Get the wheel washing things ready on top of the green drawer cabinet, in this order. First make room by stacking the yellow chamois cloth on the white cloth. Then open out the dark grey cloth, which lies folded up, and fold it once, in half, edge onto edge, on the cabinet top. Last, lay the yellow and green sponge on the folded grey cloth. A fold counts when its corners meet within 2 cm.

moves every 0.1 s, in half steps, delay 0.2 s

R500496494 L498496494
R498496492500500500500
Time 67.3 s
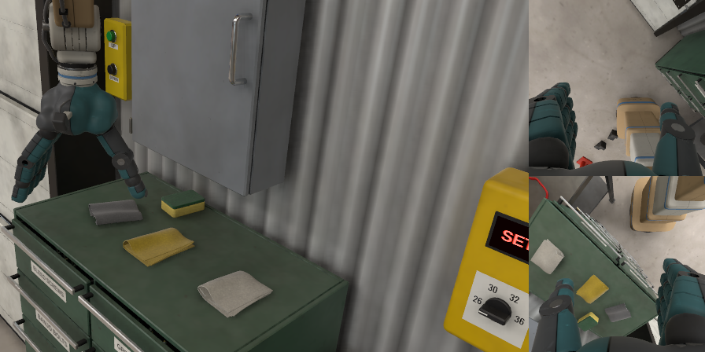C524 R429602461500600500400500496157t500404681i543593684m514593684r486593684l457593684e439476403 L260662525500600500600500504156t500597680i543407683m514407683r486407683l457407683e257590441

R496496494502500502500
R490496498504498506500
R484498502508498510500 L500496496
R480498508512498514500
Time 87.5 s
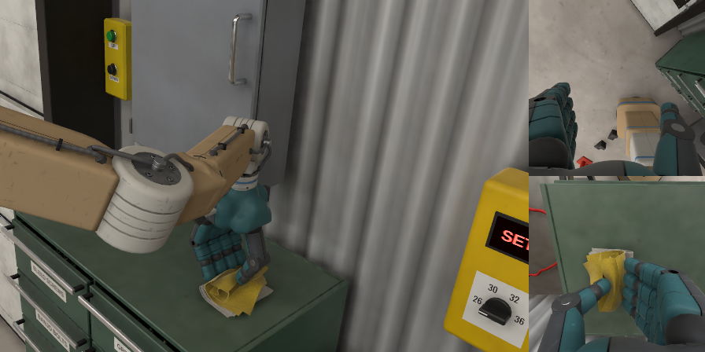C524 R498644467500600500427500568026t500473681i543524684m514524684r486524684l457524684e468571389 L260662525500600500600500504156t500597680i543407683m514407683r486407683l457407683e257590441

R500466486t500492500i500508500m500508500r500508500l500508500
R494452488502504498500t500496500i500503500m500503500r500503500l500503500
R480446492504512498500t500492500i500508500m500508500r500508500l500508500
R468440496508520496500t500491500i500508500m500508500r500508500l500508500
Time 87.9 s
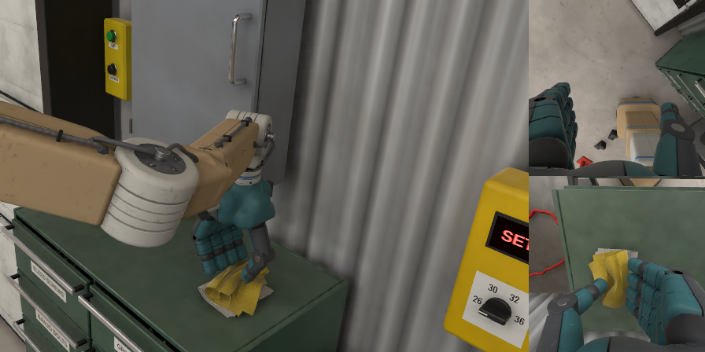C524 R499638465501600501428500569039t500467681i543531684m514531684r486531684l457531684e471565385 L260662525500600500600500504156t500597680i543407683m514407683r486407683l457407683e257590441

R458436502510524494500
R462446500508520494500
R480472498
hold
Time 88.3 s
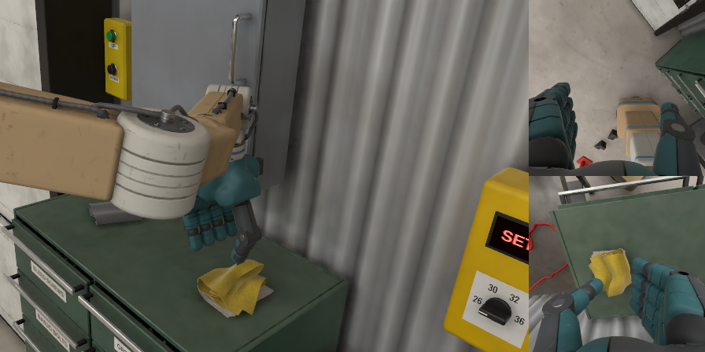C524 R492627465505600505438499578053t500460681i543538684m514538684r486538684l457538684e474555379 L260662524500600500600500504156t500597680i543407683m514407683r486407683l457407683e257590441

hold
R498496496
R484494506502508502500i500499500m500499500r500499500l500499500
R460496526502522502500
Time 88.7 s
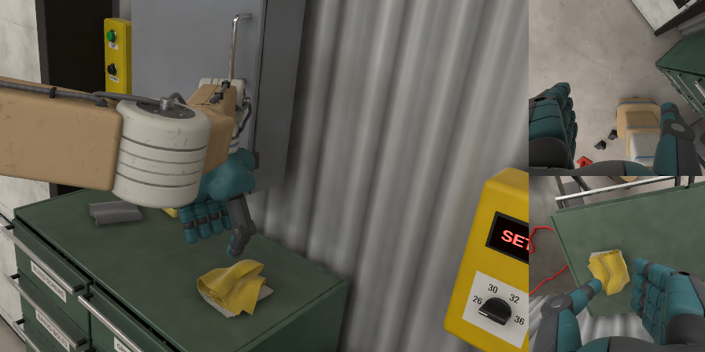C524 R491626465506600506440499580056t500458681i543539684m514539684r486539684l457539684e475552379 L261662525500600500600500504156t500597680i543407683m514407683r486407683l457407683e257590441

R442500540500530502500t500501500
R436500548500534502500i500499500m500499500r500499500l500499500
R440500548500534502500t500503500
R442500544502534502500t500501500i500499500m500499500r500499500l500499500
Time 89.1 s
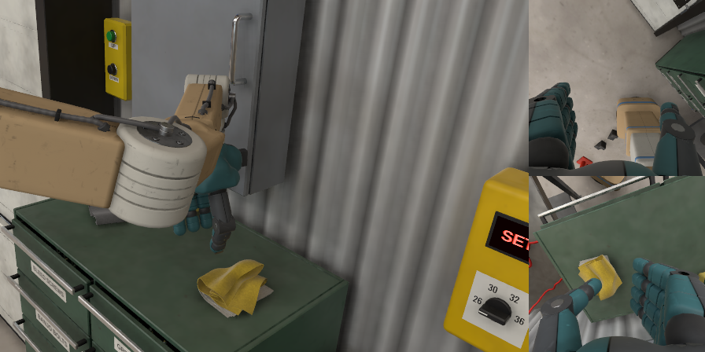C524 R482626472505600506454497589055t500458681i543539684m514539684r486539684l457539684e473559383 L260662524500600500600500504156t500597680i543407683m514407683r486407683l457407683e257590441

R440500540502534502500t500502500
R440496540502532502500i500498500m500498500r500498500l500498500
R438496542502532502500t500502500i500499500m500499500r500499500l500499500
R440498542502534502500t500506499i500498500m500498500r500498500l500498500
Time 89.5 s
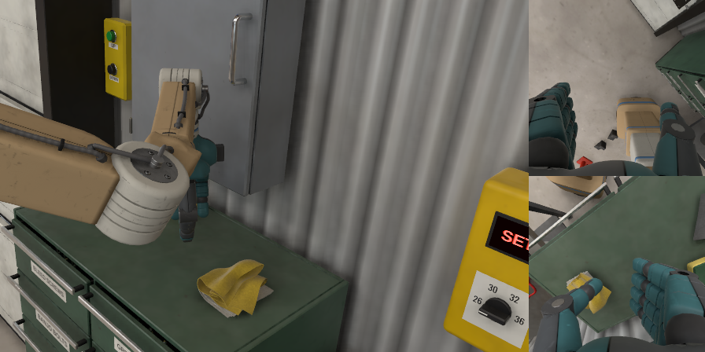C524 R470627482505600505479496598053t500459681i543538684m514538684r486538684l457538684e466572395 L260662525500600500600500504156t500597680i543407683m514407683r486407683l457407683e257590441

R442500542500534502500t500502500
R442500542500532504500t500506498i500497499m500497499r500497499l500497499
R442502544502532502500t500501500i500498500m500498500r500498500l500498500
R444504544502534502500t500499500
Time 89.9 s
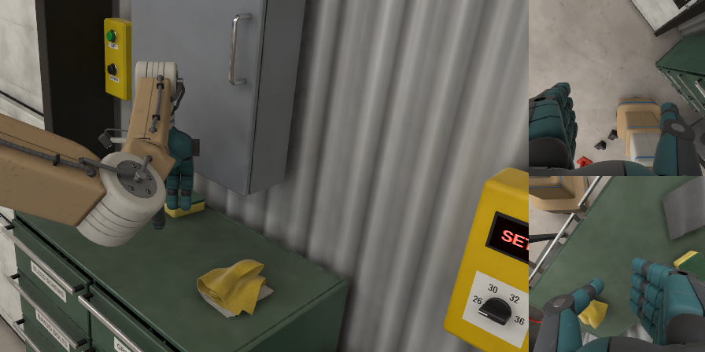C524 R457628492504600504505496600048t500462680i543536684m514536684r486536684l457536684e457582407 L260662525500600500600500504156t500597680i543407683m514407683r486407683l457407683e257590441

R446504544502534502500t500501500
R450504544502532502500t500499500i500499500m500499500r500499500l500499500
R454504542502532502500t500501500
R458508540500534502500t500504500i500498500m500498500r500498500l500498500
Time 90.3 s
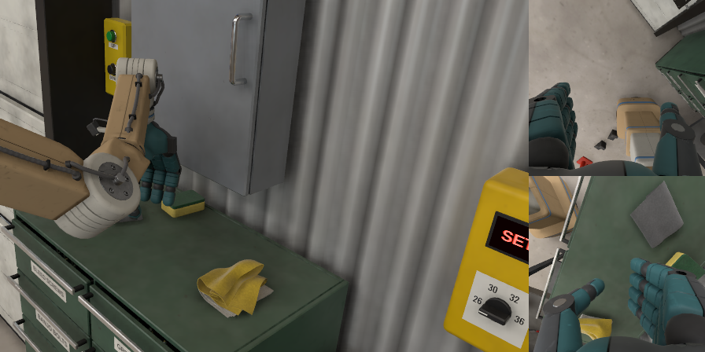C524 R444630504503600504533496594045t500463680i543534684m514534684r486534684l457534684e442588422 L260662525500600500600500504156t500597680i543407683m514407683r486407683l457407683e257590441

R462510538500534502500t500501500i500499500m500499500r500499500l500499500
R464510536500532502500t500505499i500497499m500497499r500497499l500497499
R468510536502532502500t500500501i500499500m500499500r500499500l500499500
R470512536502534500500
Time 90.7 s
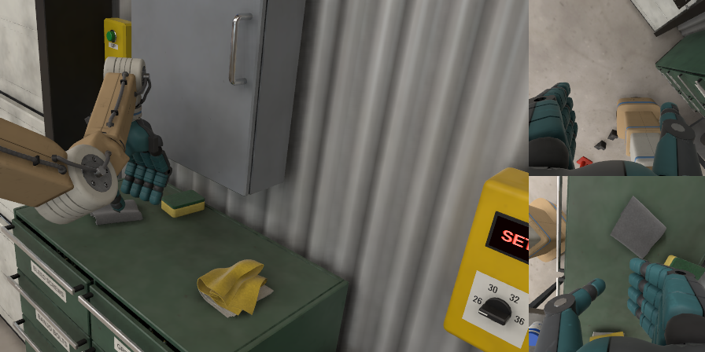C524 R437632512502600502554497584043t500465680i543533684m514533684r486533684l457533684e435588429 L260662525500600500600500504156t500597680i543407683m514407683r486407683l457407683e257590441

R472512538500534500500t500501500
R470512540500532502500t500499500i500499500m500499500r500499500l500499500
R470510540502532502500t500501500
R470512538502534502500
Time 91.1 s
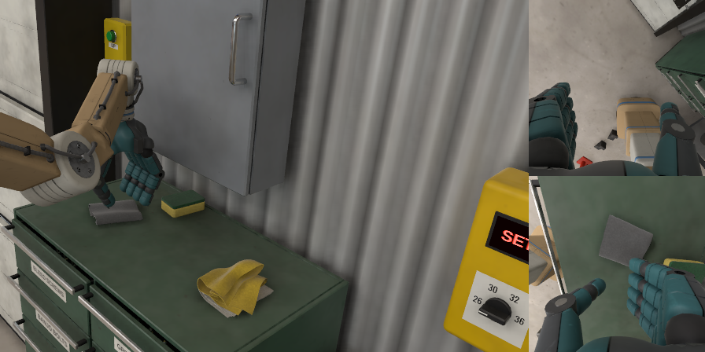C524 R430636522501600500575499566041t500466680i543532683m514532683r486532683l457532683e424585440 L260662525500600500600500504156t500597680i543407683m514407683r486407683l457407683e257591441

R468510538500534502500t500501500
R468510538500534502500t500505499i500498500m500498500r500498500l500498500
R474506528502526500500t500502500i500499500m500499500r500499500l500499500
R488500510t500500501
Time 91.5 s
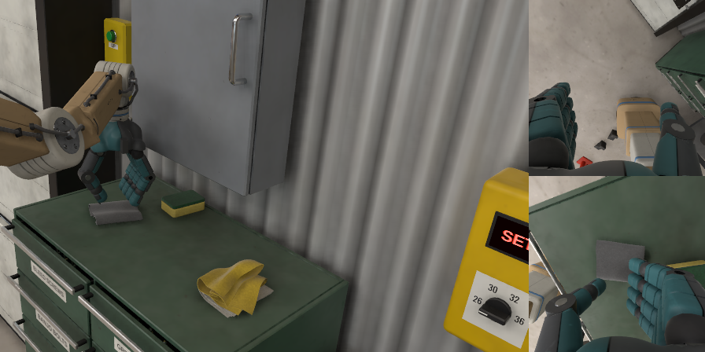C524 R424640531499600499588502547040t500466680i543532683m514532683r486532683l457532683e417580446 L260662525500600500600500504156t500597680i543407683m514407683r486407683l457407683e257591441

Rt500499500
R500494492
hold
R496504492
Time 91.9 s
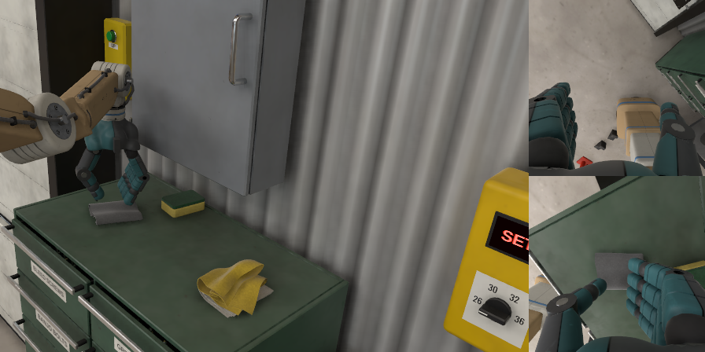C524 R422641534499600500592501539038t500467681i543530683m514530683r486530683l457530683e413575450 L260662525500600500600500504156t500597680i543407683m514407683r486407683l457407683e257591440

R496522494
R496536492
R496536492
R496526490502502498500
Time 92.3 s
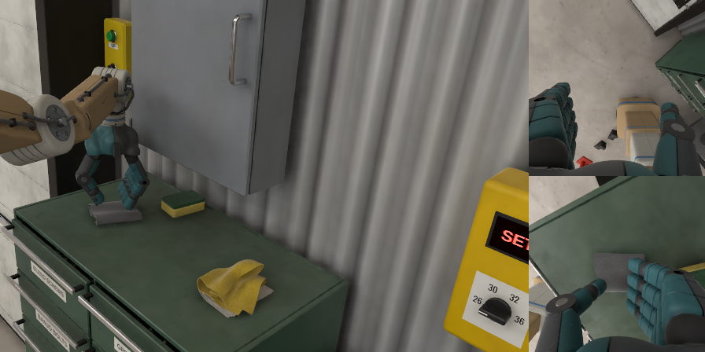C524 R422645534499600500592501539038t500467680i543530683m514530683r486530683l457530683e412576450 L260662525500600500600500504156t500597680i543407683m514407683r486407683l457407683e257591441

hold
hold
R498496492
hold
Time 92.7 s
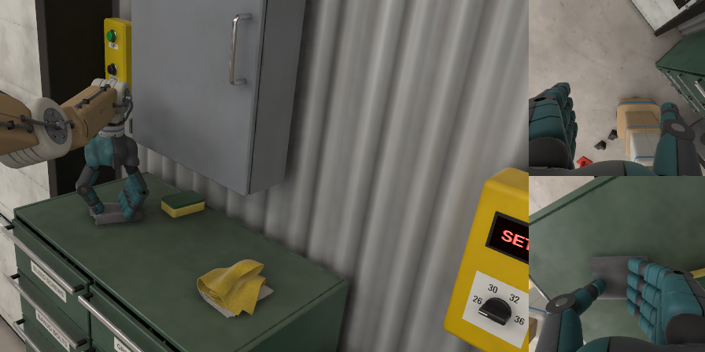C524 R422650534500600500592500539038t500467680i543530683m514530683r486530683l457530683e411577450 L260662525500600500600500504156t500597680i543407683m514407683r486407683l457407683e257591441

hold
R496494492
R496496490
hold
R496498492
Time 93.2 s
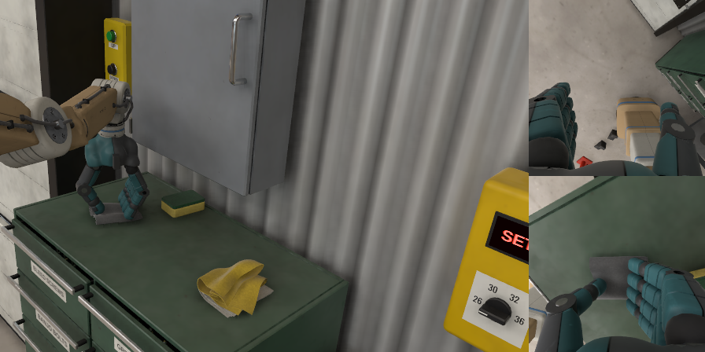C524 R422650534500600500592500539038t500467680i543530683m514530683r486530683l457530683e411577450 L260662525500600500600500504156t500597680i543407683m514407683r486407683l457407683e257591441

hold
hold
R498498490
hold
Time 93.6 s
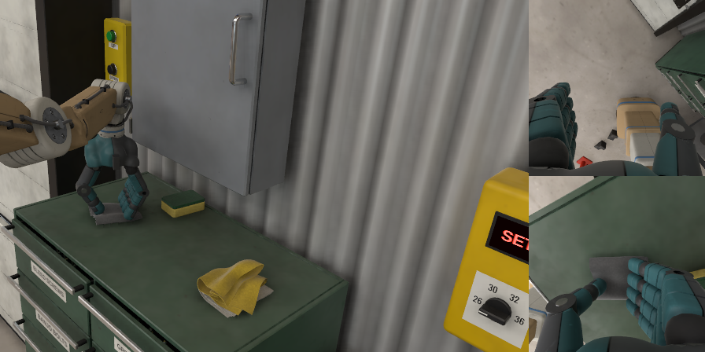C524 R422650534500600501592500539038t500467680i543530683m514530683r486530683l457530683e411577450 L260662525500600500600500504156t500597680i543407683m514407683r486407683l457407683e257591441

Ri500499501
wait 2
Rt500505500i500495500m500495500r500495500l500495500
hold
R496498490t500510500i500490500m500490500r500490500l500490500
Rt500502500i500499500m500499500r500499500l500499500
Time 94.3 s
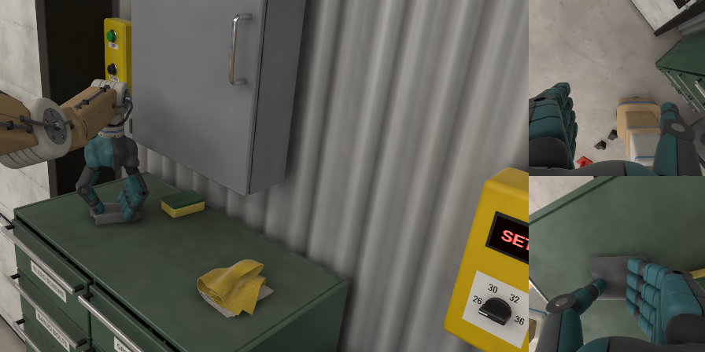C524 R422650534500600501592500539034t500468680i543528683m514528683r486528683l457528683e411577450 L260662525500600500600500504156t500597680i543407683m514407683r486407683l457407683e257591441

R496500490t500507498i500498499m500498499r500498499l500498499
Rt500511497i500496499m500496499r500496499l500496499
R496498490t500513496i500494499m500494499r500494499l500494499
Rt500510497
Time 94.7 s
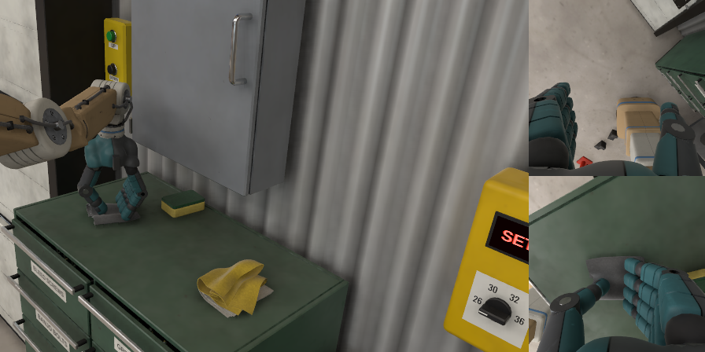C524 R422650534500600501592500539024t500474680i543524683m514524683r486524683l457524683e411577450 L260662525500600500600500504156t500597680i543407683m514407683r486407683l457407683e257591441

Rt500507498i500496500m500496500r500496500l500496500
Rt500505499i500497500m500497500r500497500l500497500
R496498490t500504499i500497500m500497500r500497500l500497500
Rt500504500i500497500m500497500r500497500l500497500
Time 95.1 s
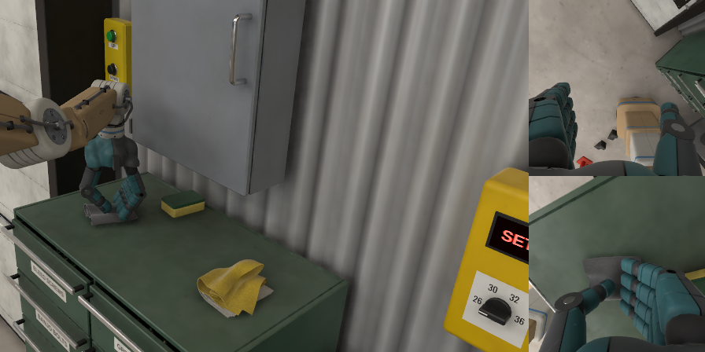C524 R422651534500600501592500539008t500484677i543518682m514518682r486518682l457518682e411577450 L260662525500600500600500504156t500597680i543407683m514407683r486407683l457407683e257591441

Rt500503500
Rt500503500i500498500m500498500r500498500l500498500
Rt500503500i500498500m500498500r500498500l500498500
Rt500503499i500498500m500498500r500498500l500498500
Rt500503499i500498500m500498500r500498500l500498500
R496498490t500503499i500498500m500498500r500498500l500498500
Ri500498500m500498500r500498500l500498500
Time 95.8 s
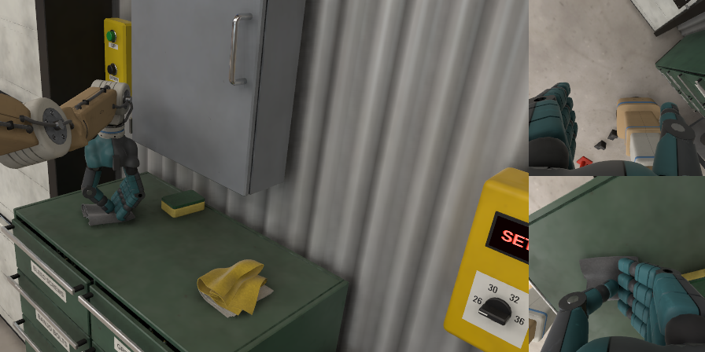C524 R422651534500600501592500539000t500490676i543513682m514513682r486513682l457513682e411577450 L260662525500600500600500504156t500597680i543407683m514407683r486407683l457407683e257591441

hold
Rt500502500i500498500m500498500r500498500l500498500
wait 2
Rt500503500i500498500m500498500r500498500l500498500
Rt500503499
hold
Rt500504499i500498500m500498500r500498500l500498500
hold
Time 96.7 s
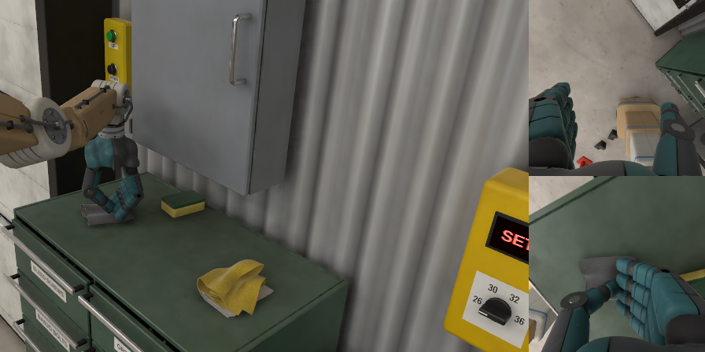C524 R422651534500600501592500539000t500492677i543510682m514510682r486510682l457510682e411577450 L260662525500600500600500504156t500597680i543407683m514407683r486407683l457407683e257591441

hold
Ri500497499m500497499r500497499l500497499
R496488492t500510495i500494498m500494498r500494498l500494498
R496474492t500514493i500492497m500492497r500492497l500492497
R494470490500498500500t500512494i500494498m500494498r500494498l500494498
R490476488t500502499i500501500m500501500r500501500l500501500
R488486488500498498500t500491503i500507501m500507501r500507501l500507501
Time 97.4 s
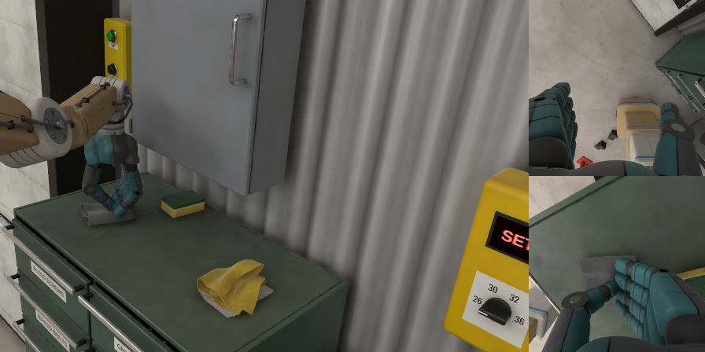C524 R422647534500600501592500539000t500493676i543508682m514508682r486508682l457508682e412578449 L260662525500600500600500504156t500597680i543407683m514407683r486407683l457407683e257591441

R484490490500496498500t500481504i500514501m500509500r500509500l500514501
R482494492500496498500t500488504i500507501m500507501r500507501l500507501
R484500492500496498500t500486503i500509501m500509501r500509501l500509501
R488508492t500486501i500511501m500511501r500511501l500511501
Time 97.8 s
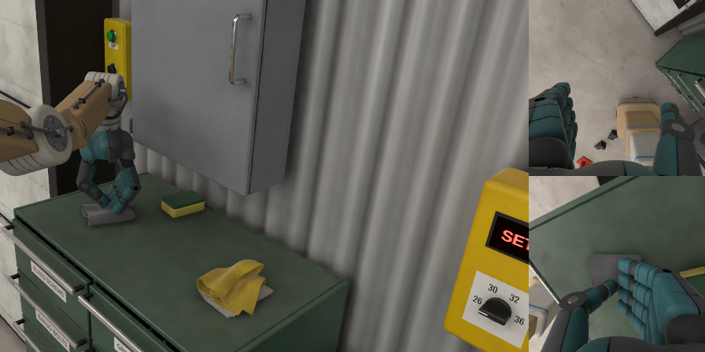C524 R419646533501600501591499541005t500485679i543515683m514515683r486515683l457515683e412580448 L260662525500600500600500504156t500597680i543407683m514407683r486407683l457407683e257591441

R494516492500498498500t500485500i500514500m500514500r500514500l500514500
R496514492l500510500
R496504494500500500500
Ri500502500m500502500r500502500
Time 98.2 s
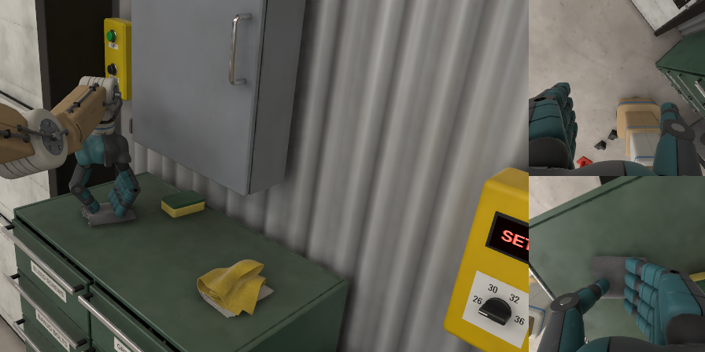C524 R418649533502600501590498543031t500471680i543528684m514528684r486528684l457528684e410581448 L260662525500600500600500504156t500597680i543407683m514407683r486407683l457407683e257591441

R498494494
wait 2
R498498494
R498500494
R496500494
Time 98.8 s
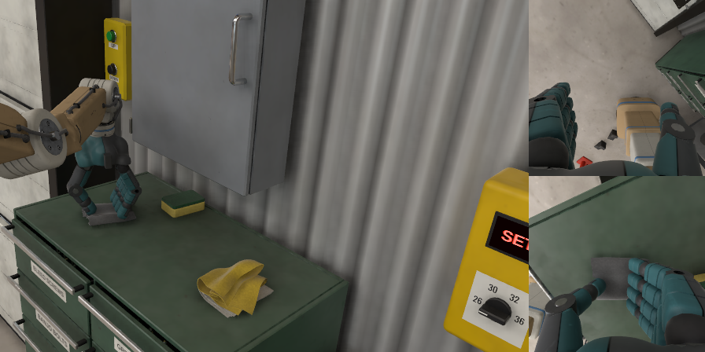C524 R418650533502600501590498543040t500466680i543531684m514531684r486531684l457531684e410581448 L260662525500600500600500504156t500597680i543407683m514407683r486407683l457407683e257591441

hold
R498500492
hold
hold
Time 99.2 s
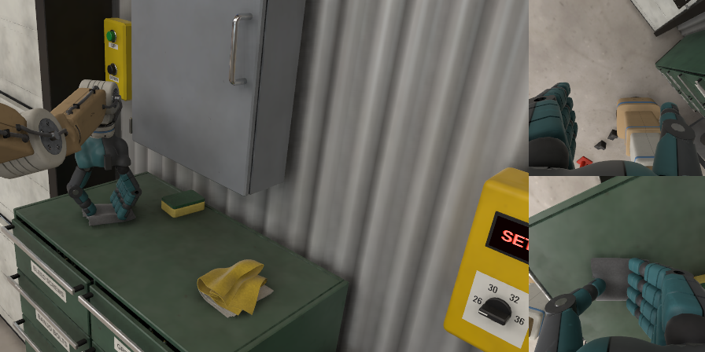C524 R418651533502600501590498543040t500466680i543531684m514531684r486531684l457531684e410581448 L260662525500600500600500504156t500597680i543407683m514407683r486407683l457407683e257591441

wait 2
R498498494500500498500
hold
R498500492502500498500
Rt500502500i500497500m500497500r500497500l500497500
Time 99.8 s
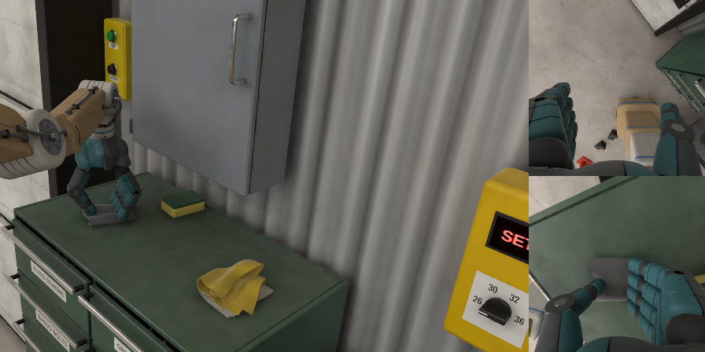C524 R418651533503600501590497543040t500466680i543531684m514531684r486531684l457531684e409582448 L260662525500600500600500504156t500597680i543407683m514407683r486407683l457407683e257591441

Ri500499500m500499500r500499500l500499500
R498500494500500498500t500506498i500497499m500497499r500497499l500497499
Rt500511497i500496499m500496499r500496499l500496499
R498498492500502498500t500512497i500495499m500495499r500495499l500495499
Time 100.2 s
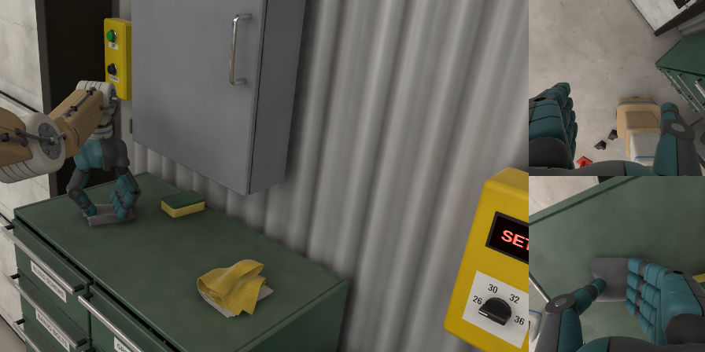C524 R418651533504600502590496543038t500467680i543530683m514530683r486530683l457530683e409583447 L260662525500600500600500504156t500597680i543407683m514407683r486407683l457407683e257591441

R498498492
R498498494t500508498i500496499m500496499r500496499l500496499
Ri500496499m500496499r500496499l500496499
Rt500506499
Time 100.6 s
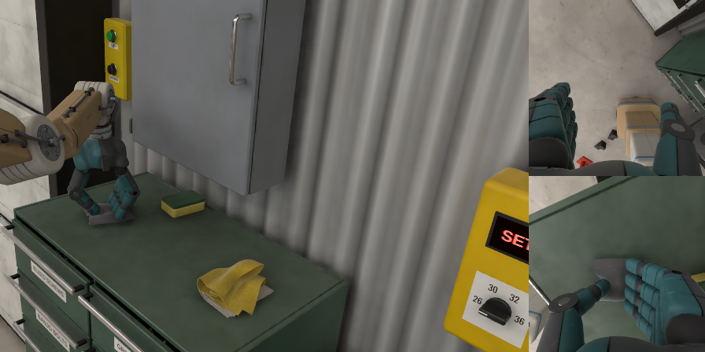C524 R418651533505600502590494542025t500476678i543526683m514526683r486526683l457526683e409584447 L260662525500600500600500504156t500597680i543407683m514407683r486407683l457407683e257591441

R498498494i500496500m500496500r500496500l500496500
hold
Rt500503500i500497500m500497500r500497500l500497500
Rt500503500i500497500m500497500r500497500l500497500
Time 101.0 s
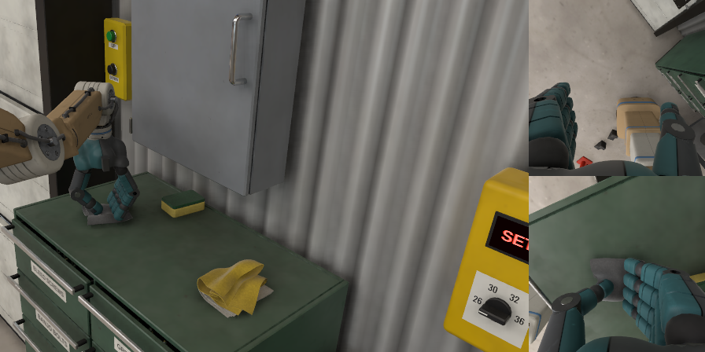C524 R418651533505600502590494542016t500481677i543523682m514523682r486523682l457523682e409583447 L260662525500600500600500504156t500597680i543407683m514407683r486407683l457407683e257591441

Rt500503500i500497500m500497500r500497500l500497500
Rt500504500i500497500m500497500r500497500l500497500
Rt500504499i500497500m500497500r500497500l500497500
R498494494500500500500t500507498i500496499m500496499r500496499l500496499
R498484494t500509497i500495499m500495499r500495499l500495499
R498474494
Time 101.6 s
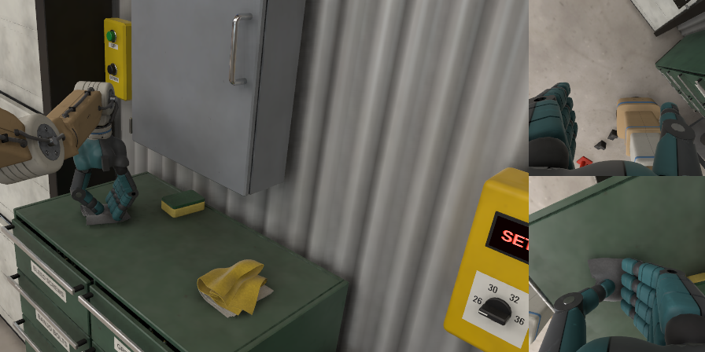C524 R418651533505600502590494542010t500483677i543519682m514519682r486519682l457519682e409583447 L260662525500600500600500504156t500597680i543407683m514407683r486407683l457407683e257591441

R500474496500500498500t500499500i500501500m500501500r500501500l500501500
R502484494502500496500t500491503i500504501m500504501r500504501l500504501
R500494496502500496500t500480505i500512502m500512502r500512502l500512502
R500500496502500496500t500477505i500516502m500516502r500516502l500516502
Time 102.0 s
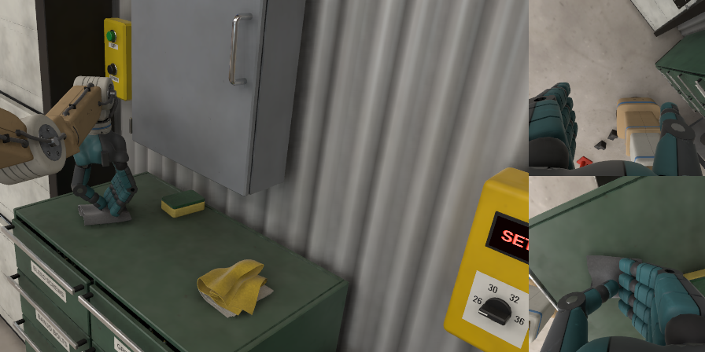C524 R418648533506600502590493542001t500489675i543516682m514516682r486516682l457516682e410584447 L260662525500600500600500504156t500597680i543407683m514407683r486407683l457407683e257591441

R500508496t500481503
R500514494
R498510494
hold
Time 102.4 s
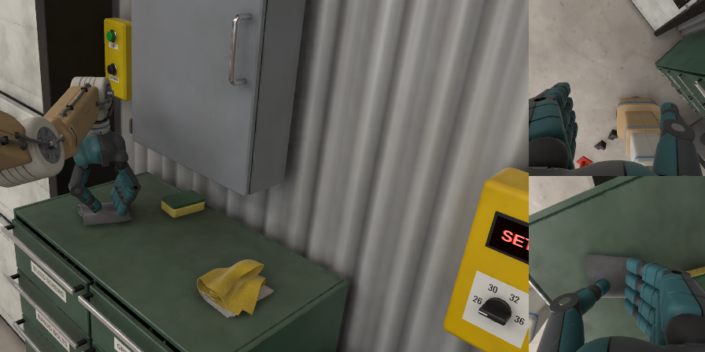C524 R419649533509600503590491542036t500469680i543530684m514530684r486530684l457530684e409584446 L260662525500600500600500504156t500597680i543407683m514407683r486407683l457407683e257591441

hold
Rt500497501
Rt500497501
Rt500496501
R498500494
R498502494
hold
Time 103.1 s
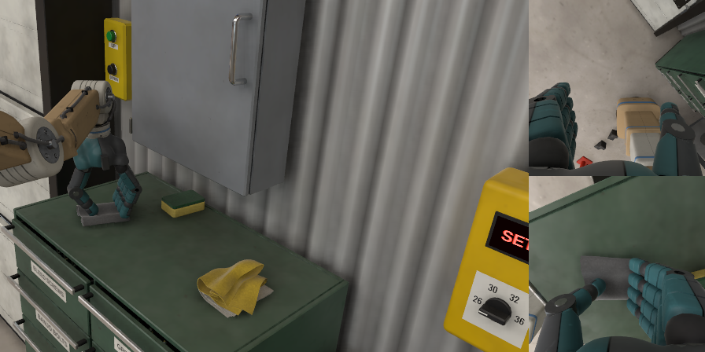C524 R419650533508600504590491542041t500466680i543532684m514532684r486532684l457532684e409584447 L260662525500600500600500504156t500597680i543407683m514407683r486407683l457407683e257591441

hold
Rt500496501
hold
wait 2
R496484494
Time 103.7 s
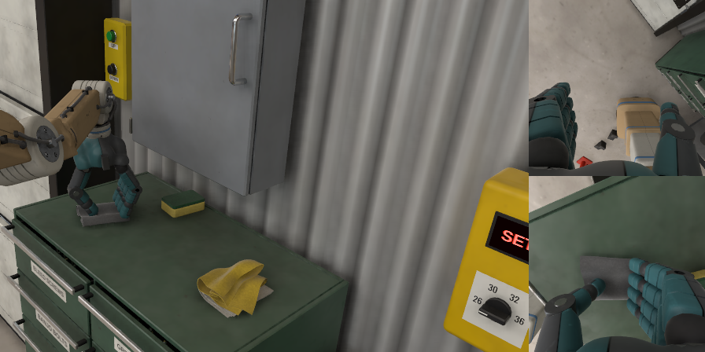C524 R419650533508600504590491542042t500465680i543532684m514532684r486532684l457532684e409584447 L260662525500600500600500504156t500597680i543407683m514407683r486407683l457407683e257590441

R494476492
R486482490498500504500t500498500
R480494484496500508500t500501500
R484508488
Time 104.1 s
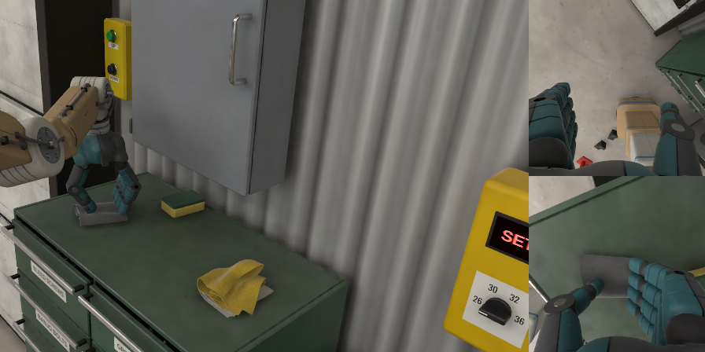C524 R418648533508600503590491543044t500463681i543532684m514532684r486532684l457532684e409584446 L260662525500600500600500504156t500597680i543407683m514407683r486407683l457407683e257590441

R494518492
R498514494
Rt500502500
hold
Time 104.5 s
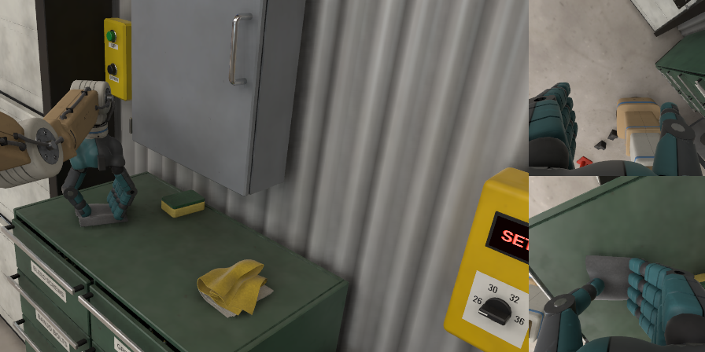C524 R416650532505600502590495543043t500463681i543532684m514532684r486532684l457532684e409584446 L260662525500600500600500504156t500597680i543407683m514407683r486407683l457407683e257591441

Rt500501500
Rt500501499
hold
R500502494
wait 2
R500502494
hold
Rt500500501
hold
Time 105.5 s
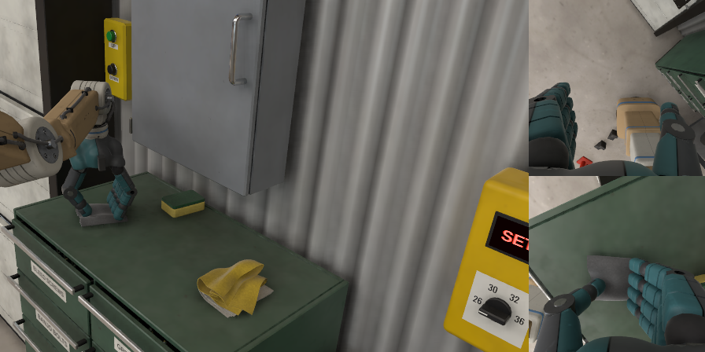C524 R415651532504600502590495543042t500465680i543532684m514532684r486532684l457532684e409584447 L260662525500600500600500504156t500597680i543407683m514407683r486407683l457407683e257590441

R500504494
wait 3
R500504494500500500500t500499501i500501500
R500504494498500502500i500501499l500500499
hold
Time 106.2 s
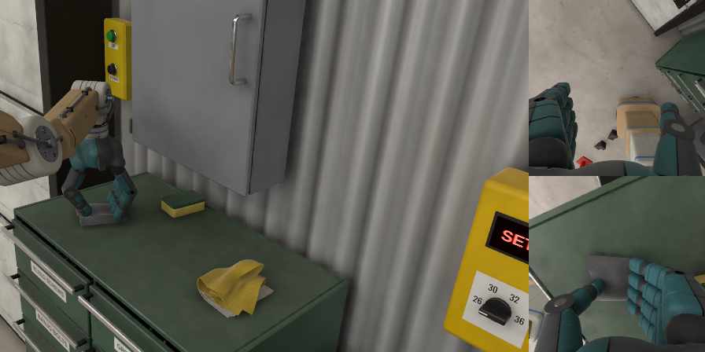C524 R415651532504600502590496543042t500465680i543532684m514532684r486532684l457532684e409584447 L260662525500600500600500504156t500597680i543407683m514407683r486407683l457407683e257590441

hold
R498502492
hold
hold
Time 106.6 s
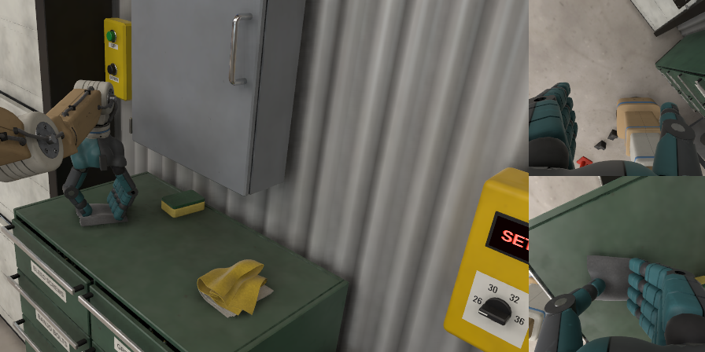C524 R416651532503600501590497543042t500465680i543532683m514532683r486532683l457532683e409583448 L260662525500600500600500504156t500597680i543407683m514407683r486407683l457407683e257590441

hold
Rt500501500
R498504494t500509497i500497499m500497499r500497499l500497499
Rt500518495i500493499m500493499r500493499l500493499
R500504494502500498500t500524492i500490498m500490498r500490498l500490498
Rt500521493i500491498m500491498r500491498l500491498
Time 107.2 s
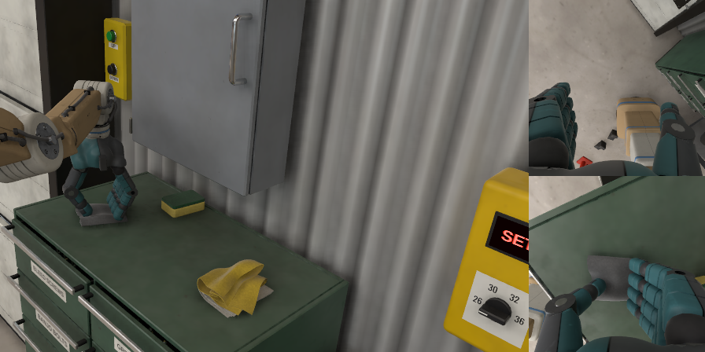C524 R415651532503600501590497543038t500468680i543531683m514531683r486531683l457531683e409583447 L260662525500600500600500504156t500597680i543407683m514407683r486407683l457407683e257590441

R496504492500500498500t500516494i500491498m500491498r500491498l500491498
Rt500511497i500493499m500493499r500493499l500493499
Ri500493499m500493499r500493499l500493499
R498504492t500508498
